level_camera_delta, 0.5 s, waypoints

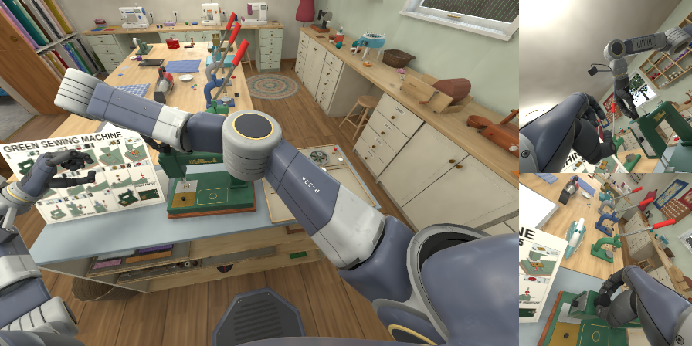R -297 354 413, 0 100 0, 18 0 98, 19, tips 15 28 124, 23 61 126, 5 63 125, -10 43 56, -22 42 51. L -449 354 322, 68 41 61, -29 91 -29, 12, tips 17 -28 106, 17 -66 108, 6 -43 74, -10 -40 66, -21 -39 59. Base. Head -11 50. Camera 627, 0 77 64, 100 0 0

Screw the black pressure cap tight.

R500500499500500500511t500494500i499507500m500506500r500500500l501499500 L500500500t500500500i500500500m500499499r500500500l500500499 B500500500
